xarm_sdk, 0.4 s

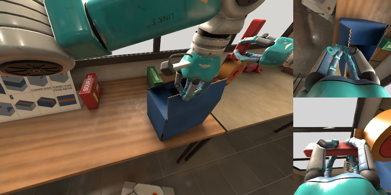R 595 -313 350, 84 54 -7, -42 56 -72, 27, tips 0 -20 123, 20 0 122, 0 21 123, -21 0 123. L 379 -84 274, 4 2 -100, 23 97 3, 0, tips 0 4 124, 5 0 123, 0 -5 122, -5 0 124. Base. Head 6 44. Camera 158 8 468, 72 8 -69, 10 -99 0
right.set_servo_cartesian([595.0, -312.5, 349.9, -95.7, 44.0, -61.3])
right.set_gripper_position(184)
right.move_thumb(0.0, -19.6, 123.0)
right.move_index(19.9, 0.0, 122.4)
right.move_middle(0.0, 21.1, 122.8)
right.move_ring(-20.6, 0.0, 122.7)
left.set_servo_cartesian([379.0, -84.1, 274.1, 178.3, 1.7, 166.9])
left.set_gripper_position(0)
left.move_thumb(0.0, 4.2, 123.6)
left.move_index(5.4, 0.0, 122.9)
left.move_middle(0.0, -4.9, 121.9)
left.move_ring(-5.2, 0.0, 123.8)
base.move(0.0, 0.0, 0.0)
head.move(6.0, 43.9)

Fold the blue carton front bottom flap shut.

right.set_servo_cartesian([595.0, -312.3, 350.6, -95.7, 43.9, -61.3])
right.set_gripper_position(84)
right.move_thumb(-1.0, 5.4, 108.0)
right.move_index(-18.1, 3.0, 91.4)
right.move_middle(-3.0, -20.9, 81.8)
right.move_ring(19.4, 3.0, 90.7)
left.set_servo_cartesian([395.8, -74.0, 259.9, 173.0, 6.9, 166.4])
left.move_thumb(0.0, -27.3, 95.1)
left.move_index(-33.1, 0.0, 80.2)
left.move_middle(0.0, 32.4, 81.3)
left.move_ring(36.4, 0.0, 78.5)
